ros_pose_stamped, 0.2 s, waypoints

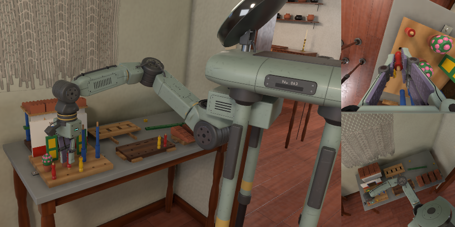R 646 295 71, 0 0 -100, 100 0 0, 12. Base. Camera -108 941 590, 45 -83 -33, -86 -50 7
pose: {position: {x: 0.6464, y: 0.2947, z: 0.0713}, orientation: {x: -0.708, y: -0.706, z: -0.002, w: 0.000}}
gripper: {position: 0.0122}
base: {forward: 0.0000, left: 0.0000, turn_left: 0.000}

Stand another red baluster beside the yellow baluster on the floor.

pose: {position: {x: 0.6319, y: 0.2835, z: 0.0853}, orientation: {x: -0.647, y: -0.762, z: -0.002, w: 0.000}}
gripper: {position: 0.0003}
